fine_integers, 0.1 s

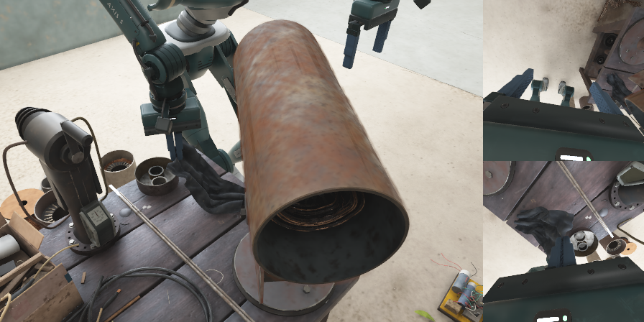R 385 -421 156, 0 0 -100, -47 -88 0, 2. L 547 -11 313, 0 0 -100, 0 -100 0, 110. Camera 920 -744 668, -54 53 -66, 69 73 2
38506,-42144,15636,-30469,7597,-42,238,54677,-1087,31339,31415,14,-2,11000

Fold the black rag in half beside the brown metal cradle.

38442,-42221,15728,-30469,7584,-50,23,54679,-1088,31330,31416,13,-2,11000
